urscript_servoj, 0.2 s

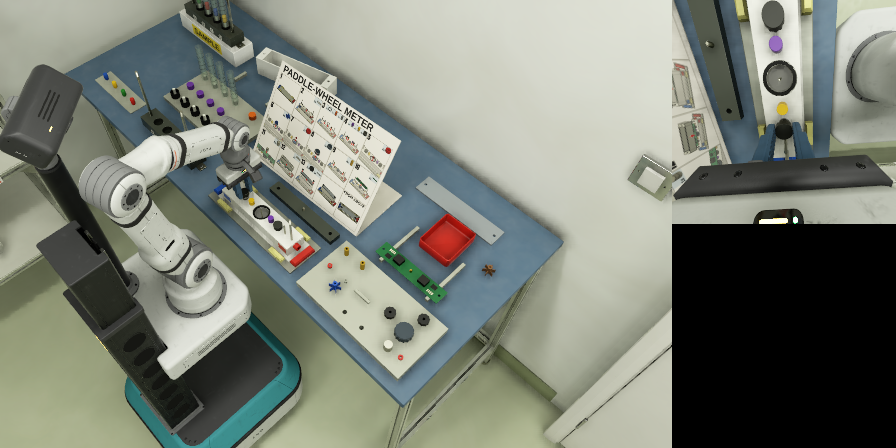R joints -15 -17 139 0 58 -75, 303 62 58, 1 -1 -100, -100 0 -1, 23. Torso joints 352. Base. Camera -207 -819 1356, 39 40 -83, 72 -69 0
servoj([-0.2575, -0.3045, 2.4327, -0.0083, 1.0087, -1.3086])
rq_move(201)
set_torso([0.352])
set_base([0.000, 0.000, 0.0000])

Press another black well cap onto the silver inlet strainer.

servoj([-0.2577, -0.2998, 2.4386, -0.0084, 0.9982, -1.3085])
rq_move(224)
set_base([0.000, 0.000, -0.0004])
